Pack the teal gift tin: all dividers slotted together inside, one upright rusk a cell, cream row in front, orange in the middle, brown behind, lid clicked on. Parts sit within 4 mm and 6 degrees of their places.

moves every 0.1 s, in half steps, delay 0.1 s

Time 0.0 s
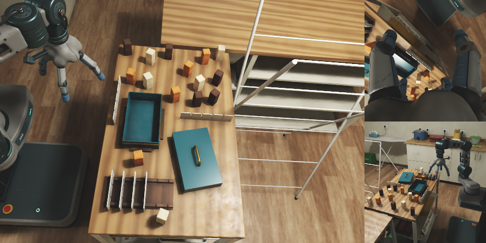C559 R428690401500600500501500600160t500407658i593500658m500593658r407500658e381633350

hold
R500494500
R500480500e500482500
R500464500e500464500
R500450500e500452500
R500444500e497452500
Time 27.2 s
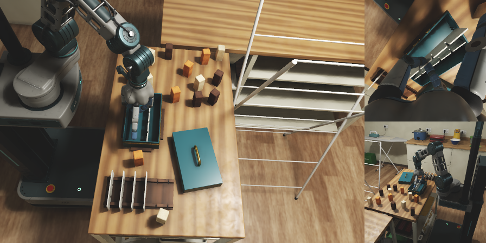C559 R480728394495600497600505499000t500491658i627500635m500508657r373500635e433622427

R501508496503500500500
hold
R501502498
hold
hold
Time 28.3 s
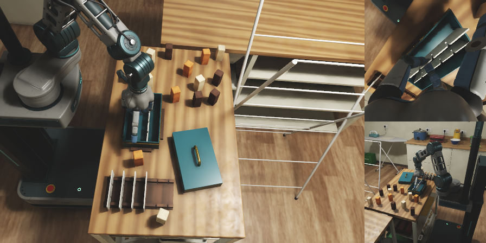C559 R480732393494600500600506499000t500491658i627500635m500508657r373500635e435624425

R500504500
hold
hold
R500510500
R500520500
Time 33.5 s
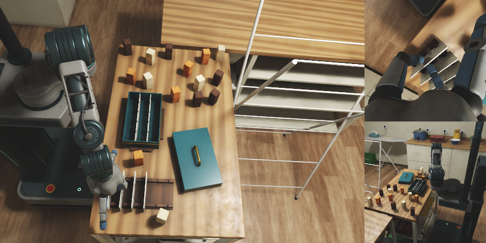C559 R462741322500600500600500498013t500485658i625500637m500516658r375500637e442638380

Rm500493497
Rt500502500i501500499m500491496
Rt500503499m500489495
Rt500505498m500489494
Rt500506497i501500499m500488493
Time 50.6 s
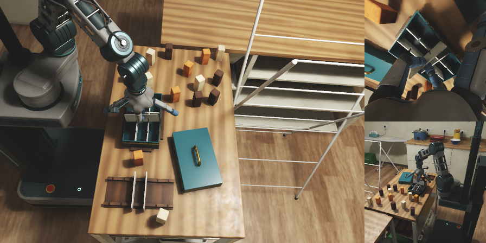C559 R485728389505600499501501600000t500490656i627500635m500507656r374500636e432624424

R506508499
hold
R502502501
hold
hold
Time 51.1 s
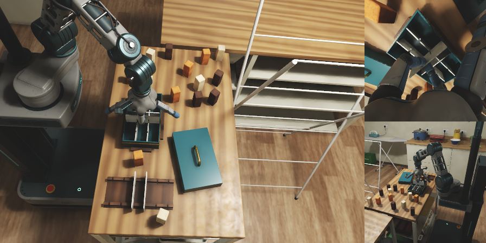C559 R486730389501600499501501600000t500490656i627500635m500507656r374500636e435625423

hold
R500514500501502498500
R500532500
R498544499
R500546500
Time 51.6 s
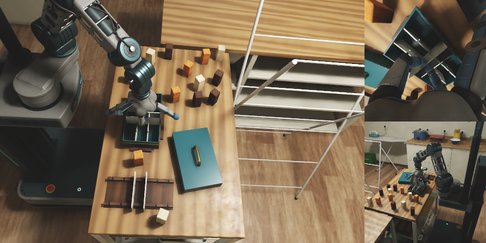C559 R486734389501600500501500600000t500490656i627500635m500507656r374500636e436626422

R500534500
R500522500
R498510499
hold
R500500500
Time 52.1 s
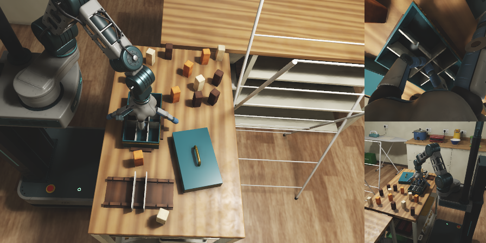C559 R486741389501600500501500600000t500490656i627500635m500507656r374500636e440629420

hold
hold
Rt500501500m500499499
R500498500t500500501m500499500
R500496500t500498500m500502500
R500492500t500496499m500504500
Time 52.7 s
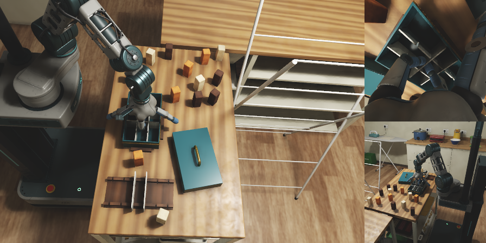C559 R486741389501600499501501600000t500489657i627500635m500509657r374500636e440629420

R500468500502502501500t500494499i499500501m500507500r501500501
R501446496502506501500t500494500i498500502m500507500
R501446481500518500500t500498501r502500502
R504460464500530500500t500500501i498500502m500503501
R505476449500538500500
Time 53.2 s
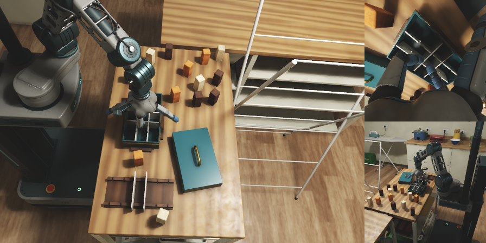C559 R486731386501600500510500599014t500483657i626500636m500516657r375500637e437626422

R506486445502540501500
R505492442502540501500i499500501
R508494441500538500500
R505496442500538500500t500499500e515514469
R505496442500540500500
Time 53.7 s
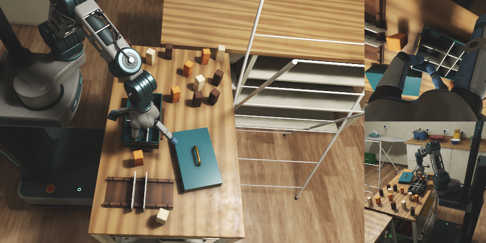C559 R487728372501600500544500590014t500484657i624500638m500517658r376500638e440626415

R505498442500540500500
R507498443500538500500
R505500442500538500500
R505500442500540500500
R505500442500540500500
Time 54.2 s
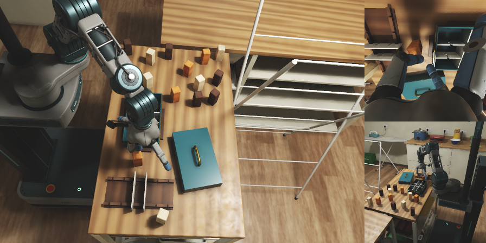C559 R489727357500600500573500568015t500483657i624500638m500517658r376500638e445630406

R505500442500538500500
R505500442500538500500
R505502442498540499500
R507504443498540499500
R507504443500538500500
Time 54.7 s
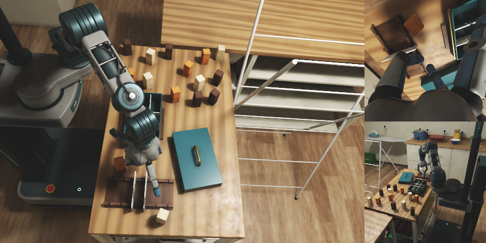C559 R490727342500600500593500538015t500483657i624500638m500517658r376500638e450633396

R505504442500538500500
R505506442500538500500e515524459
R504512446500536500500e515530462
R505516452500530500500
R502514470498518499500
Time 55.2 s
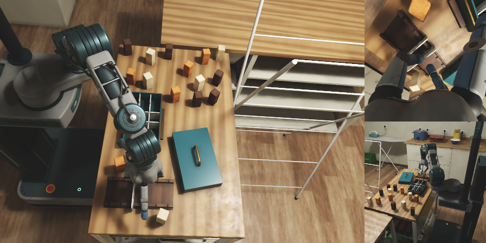C559 R492729327499600501600501505015t500483657i624500638m500517658r376500638e455639385

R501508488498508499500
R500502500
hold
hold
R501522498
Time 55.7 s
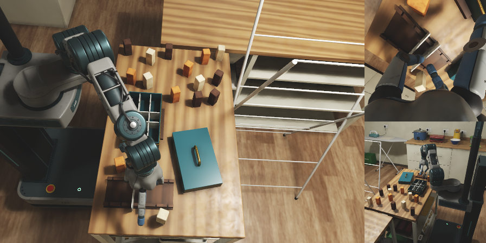C559 R492731324500600500600500499015t500483657i624500638m500517658r376500638e456641381

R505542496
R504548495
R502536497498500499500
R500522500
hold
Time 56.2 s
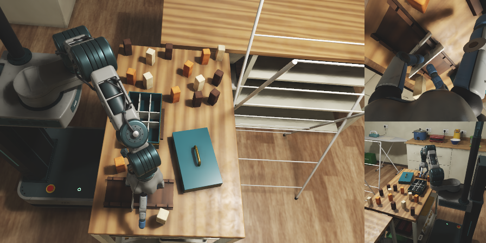C559 R493740324500600500600500499015t500483657i624500638m500517658r376500638e457644379

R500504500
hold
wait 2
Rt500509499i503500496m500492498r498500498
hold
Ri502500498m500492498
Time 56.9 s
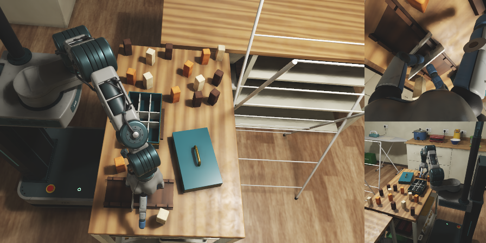C559 R493741324500600500600500499013t500484657i625500638m500516658r375500637e457645379

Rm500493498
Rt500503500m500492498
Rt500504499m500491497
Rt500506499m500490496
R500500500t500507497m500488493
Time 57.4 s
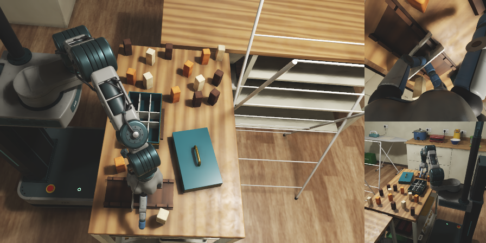C559 R493741324500600500600500499000t500490658i627500635m500508657r374500636e457645379

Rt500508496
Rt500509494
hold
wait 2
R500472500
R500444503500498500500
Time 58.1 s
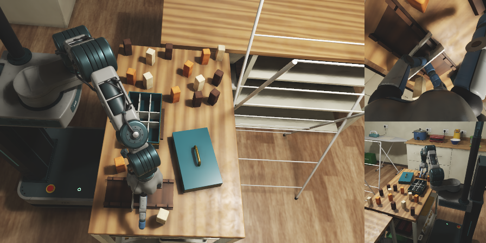C559 R493740324500600500600500499000t500491657i627500636m500508657r374500636e457645379

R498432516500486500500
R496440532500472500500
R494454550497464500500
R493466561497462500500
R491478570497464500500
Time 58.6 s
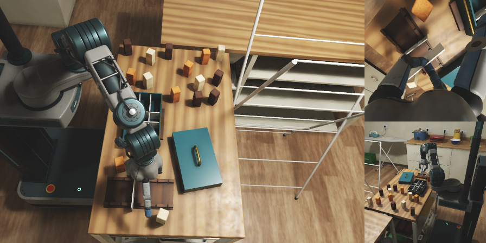C559 R492726331501600498598500519000t500491657i627500636m500508657r374500636e454637387

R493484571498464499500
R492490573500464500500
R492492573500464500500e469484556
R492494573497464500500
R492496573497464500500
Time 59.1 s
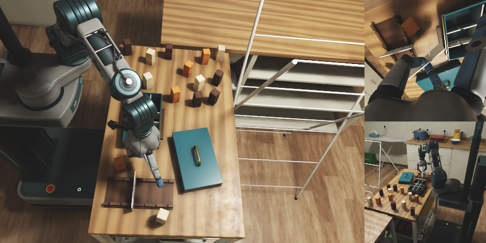C559 R490723350503600497587499550000t500491657i627500636m500508657r374500636e446630402

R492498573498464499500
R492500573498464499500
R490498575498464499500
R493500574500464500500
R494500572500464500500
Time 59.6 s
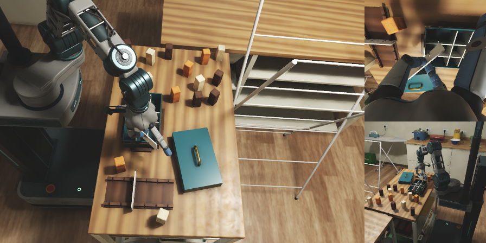C559 R487722369505600496566500576000t500491657i627500636m500508657r374500636e438625415

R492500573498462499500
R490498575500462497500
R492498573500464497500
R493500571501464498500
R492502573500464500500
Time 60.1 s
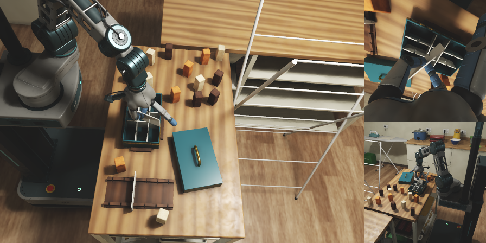C559 R485722389508600497537500593000t500491657i627500636m500508657r374500636e429622426

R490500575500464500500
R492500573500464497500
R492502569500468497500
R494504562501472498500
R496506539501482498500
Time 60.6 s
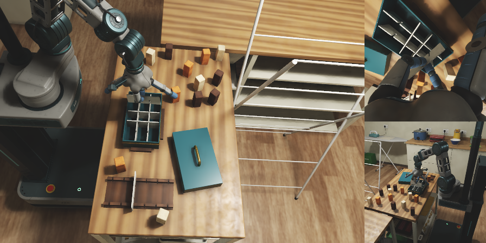C559 R483722407510599499506500600000t500491657i627500636m500508657r374500636e422620434

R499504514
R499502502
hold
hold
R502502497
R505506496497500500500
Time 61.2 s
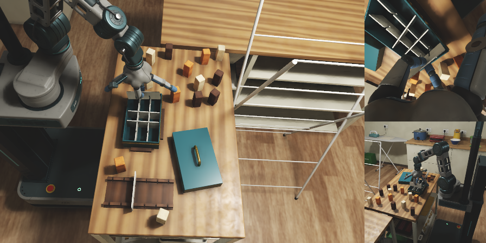C559 R483723411511599500501500600000t500491657i627500636m500508657r374500636e420619435

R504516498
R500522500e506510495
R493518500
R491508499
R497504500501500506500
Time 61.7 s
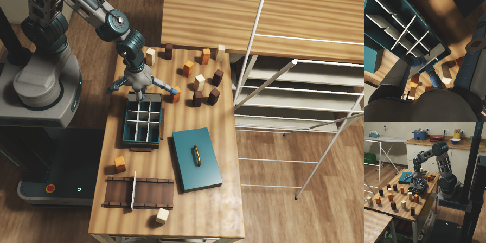C559 R483727410511599499501501600000t500491657i627500636m500508657r374500636e421621434

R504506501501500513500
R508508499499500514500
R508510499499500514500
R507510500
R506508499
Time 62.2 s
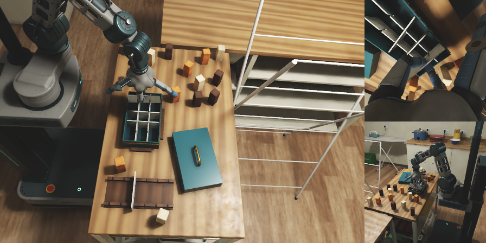C559 R484729410502600499501501600000t500491657i627500636m500508657r374500636e427623433

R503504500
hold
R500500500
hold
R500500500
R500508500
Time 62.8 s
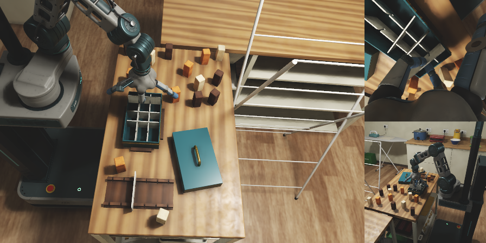C559 R484730410501600499501501600000t500491657i627500636m500508657r374500636e429623433

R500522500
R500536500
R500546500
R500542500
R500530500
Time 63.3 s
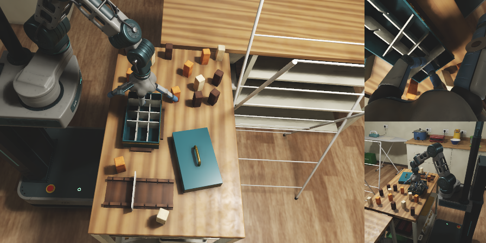C559 R484737410500600499501501600000t500491657i627500636m500508657r374500636e432625432

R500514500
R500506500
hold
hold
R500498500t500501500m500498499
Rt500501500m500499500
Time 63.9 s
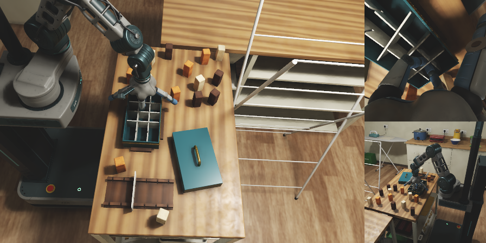C559 R484741410501600499501501600000t500491657i627500636m500508657r374500636e435627431

R500498500t500499500m500501500
R500492500t500497499m500503499
R500470500t500495499m500504499
R501446496499502502500t500493500i499500501m500507500r501500501
R500440480499516502500t500495500i498500502r502500502
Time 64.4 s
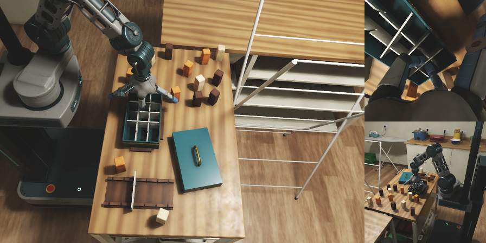C559 R484737410501600499501501600006t500487657i627500636m500512656r374500636e433626431

R499448460502528501500m500504501
R498462442502536501500
R498474432502536501500i499500501
R500484428500536500500
R498490427500536500500
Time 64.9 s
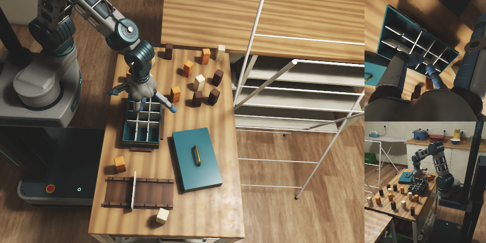C559 R484726398500600499527501596015t500483657i625500638m500517657r376500638e430622429

R497494426500538500500e514510468
R497496426500538500500
R497498426500536500500
R498498424500536500500
R498500424500536500500
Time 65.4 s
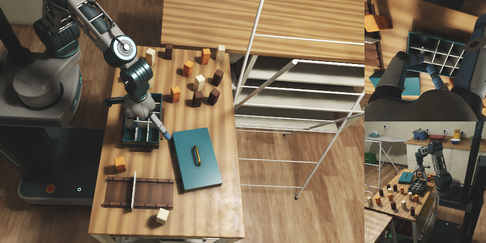C559 R483724378499600500557500582015t500483657i624500638m500517657r376500638e435624421

R498500424500536500500
R498500427500536500500
R498500427498536499500
R497500426498536499500
R498500424500536500500
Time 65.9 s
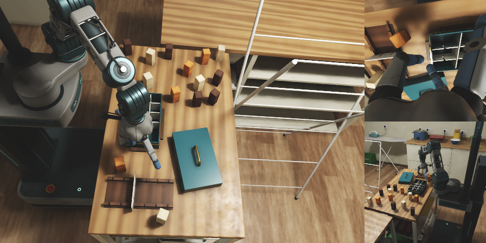C559 R483724359500600500581500559015t500483657i624500638m500517657r376500638e441627410

R498502424500536500500
R498504424500536500500
R498504427498536499500e514526453
R498506427498536499500e515524452
R497508429498536499500e517524446
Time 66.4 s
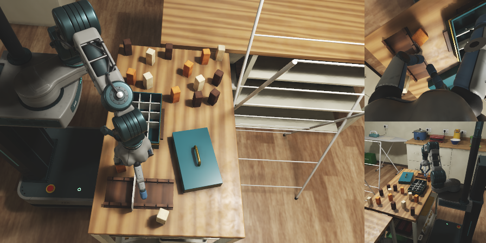C559 R483725339500600500596500529015t500483657i624500638m500517657r376500638e446631396

R497514426500536500500
R498524434500534500500
R499532447498528499500
R500524470498516499500
R498510489498506499500
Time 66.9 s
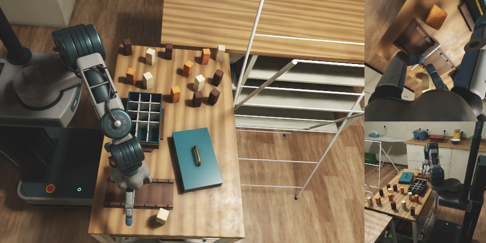C559 R482730323500600501600500500015t500483657i624500638m500517657r376500638e450638383

hold
hold
hold
R501522498
R504542498
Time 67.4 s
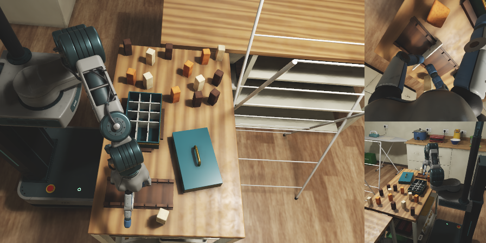C559 R482731322500600500600500499015t500483657i624500638m500517657r376500638e451638382

R505548496
R502536497
R498522499498500499500
R500510500
hold
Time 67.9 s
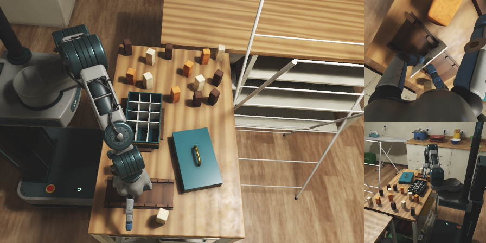C559 R482740322500600500600500499015t500483657i624500638m500517657r376500638e452642379

hold
hold
Rt500509500i502500498m500493499r498500498
hold
Ri502500498m500492498
Rm500493497
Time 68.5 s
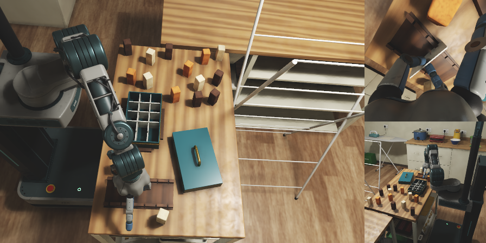C559 R482741322500600500600500499002t500490657i626500636m500512657r374500636e452642379

Rt500502499m500491497
Rt500503498m500491497
Rt500504498m500491497
Rt500506497m500489495
Rt500507496m500488493
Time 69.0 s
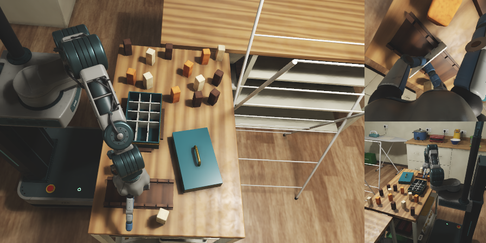C559 R482741322500600500600500499000t500490658i626500636m500508657r374500636e452642379

Rt500509495
hold
hold
R500472500
R499446502500498500500
R500438507500486500500
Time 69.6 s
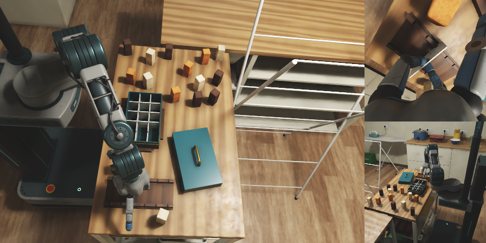C559 R482739322500600500600500499000t500491657i626500636m500508656r374500636e452641379

R501448513500472500500
R501460523497466500500
R501468533497464500500
R499474542497464500500
R503480544498462499500e482486541
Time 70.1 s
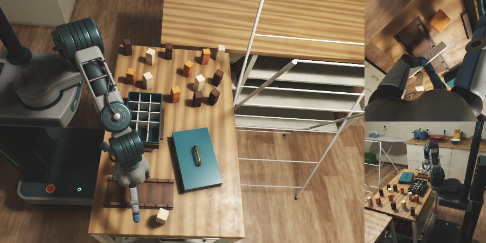C559 R482726327501600498598500522000t500491657i626500636m500508656r374500636e449635387

R502486546498464499500
R502488548498464499500
R502492548497464500500
R502494548500464500500
R499496549500464500500
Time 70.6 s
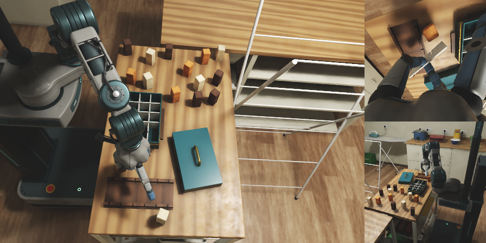C559 R483722339503600496585500553000t500491657i626500636m500508656r374500636e445631397

R500498547498464499500
R502498548498464499500
R504498550498464499500
R502500548498464499500
R499500549500464497500
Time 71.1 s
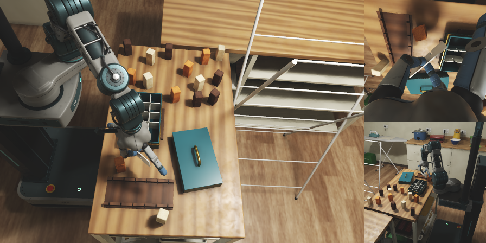C559 R483722351505600496563500578000t500491657i626500636m500508656r374500636e440627406

R499500549500464497500
R502498548500464497500
R502500548498464499500
R502500548500464500500
R502500548501464498500
